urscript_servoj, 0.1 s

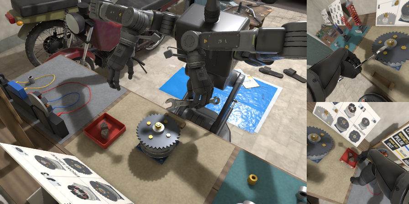R joints 126 40 -86 111 78 -89 71, 521 -124 182, 0 0 -100, 100 -1 0, 59, tips 15 10 124, 24 83 125, 6 84 125, -10 40 66, -21 39 59. L joints 144 25 -108 123 96 -100 148, 433 125 136, 11 -6 -99, -54 -84 -1, 0, tips 15 -40 122, 21 -53 124, 4 -56 124, -12 -57 121, -28 -54 109. Torso joints 146. Base. Camera 976 347 713, -57 -42 -70, -59 81 0
servoj([2.1978, 0.6948, -1.5051, 1.9406, 1.3628, -1.5572, 1.2467]) # right
rq_move(100) # right
set_thumb([0.015, 0.010, 0.124]) # right
set_index([0.024, 0.083, 0.125]) # right
set_middle([0.006, 0.084, 0.125]) # right
set_ring([-0.010, 0.040, 0.066]) # right
set_little([-0.021, 0.039, 0.059]) # right
servoj([2.5199, 0.4422, -1.8931, 2.1479, 1.6835, -1.7505, 2.5826]) # left
rq_move(255) # left
set_thumb([0.015, -0.040, 0.122]) # left
set_index([0.021, -0.053, 0.124]) # left
set_middle([0.004, -0.056, 0.124]) # left
set_ring([-0.012, -0.057, 0.121]) # left
set_little([-0.028, -0.054, 0.109]) # left
set_torso([0.146])
set_base([0.000, 0.000, 0.0000])

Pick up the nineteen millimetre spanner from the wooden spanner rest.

servoj([2.1989, 0.6945, -1.5043, 1.9401, 1.3639, -1.5582, 1.2462]) # right
set_thumb([0.016, 0.009, 0.124]) # right
set_index([0.024, 0.084, 0.125]) # right
set_little([-0.021, 0.039, 0.060]) # right
servoj([2.5382, 0.4036, -1.9557, 2.1010, 1.7078, -1.7204, 2.6181]) # left
set_thumb([0.015, -0.044, 0.121]) # left
set_index([0.021, -0.050, 0.123]) # left
set_middle([0.004, -0.053, 0.123]) # left
set_ring([-0.013, -0.057, 0.121]) # left
set_base([0.000, 0.000, -0.0004])
